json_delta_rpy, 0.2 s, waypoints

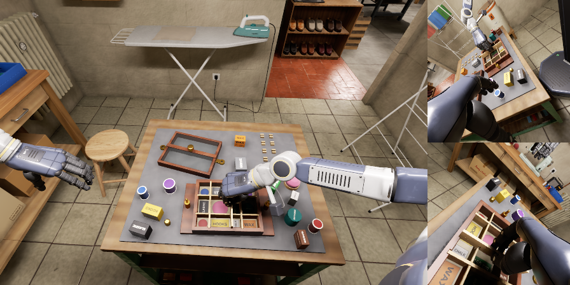R 414 -90 73, 6 5 -100, 14 99 6, 0, tips 15 38 124, 24 53 125, 6 53 125, -10 43 56, -22 41 51. L 430 364 211, 0 0 -100, 3 100 0, 96, tips 15 12 123, 21 -106 124, 4 -106 125, -13 -107 122, -28 -104 102. Base. Camera 113 -6 697, 67 -6 -74, -9 -100 0

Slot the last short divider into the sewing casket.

{"right": {"position": {"x": 0.8, "y": 1.4, "z": -1.5}, "rotation": {"roll": 0.1, "pitch": 1.1, "yaw": 0.0}, "grip": 0.01, "thumb": {"thumb_x": 2.0, "thumb_y": 13.8, "thumb_z": -5.1}, "index": {"index_x": -2.3, "index_y": -8.8, "index_z": -3.6}, "middle": {"middle_x": -0.4, "middle_y": -6.1, "middle_z": -3.0}, "ring": {"ring_x": -0.3, "ring_y": -0.6, "ring_z": 0.2}, "little": {"little_x": 0.7, "little_y": -0.9, "little_z": 0.7}}, "left": {"position": {"x": -0.1, "y": -0.2, "z": 0.2}}}
